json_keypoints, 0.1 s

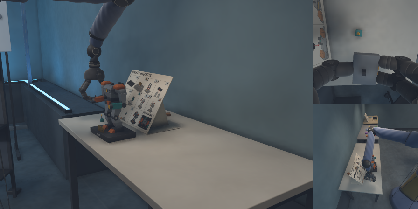R 434 -553 117, -2 3 -100, -58 81 3, 34, tips 0 -29 158, 15 28 160, -15 27 160. Base. Camera -1107 -1105 437, 97 13 -21, 13 -99 0
{"arm": {"points": [435.6, -555.9, 237.2, 449.4, -574.5, 116.4, 418.0, -530.8, 118.1], "thumb": [0.0, -29.1, 158.2], "index": [15.2, 27.5, 159.6], "middle": [-15.2, 26.9, 159.8]}, "base": [0.0, 0.0, 0.000]}

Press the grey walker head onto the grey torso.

{"arm": {"points": [405.7, -569.4, 282.9, 414.2, -581.2, 162.2, 390.9, -549.6, 163.9], "thumb": [0.0, -14.2, 151.1], "index": [15.2, 15.5, 154.8], "middle": [-15.2, 14.0, 154.7]}}
